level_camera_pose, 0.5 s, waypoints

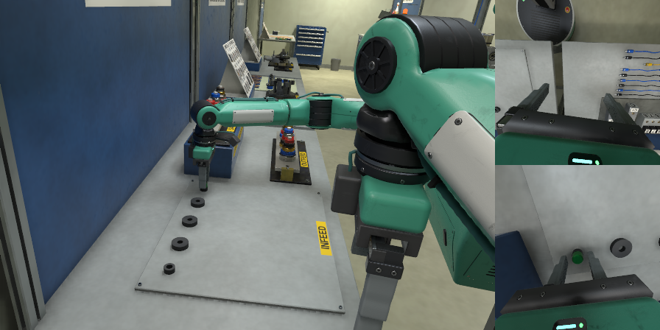R -99 505 1015, 1 100 0, -8 0 -100, 40. L 133 244 292, 0 100 1, -24 1 -97, 110. Camera 537, 3 40 92, 100 -7 0
R475626504501600500492500400040 L533561323500600501476501403110

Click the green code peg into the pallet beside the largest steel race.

R475626504500600500492500400000
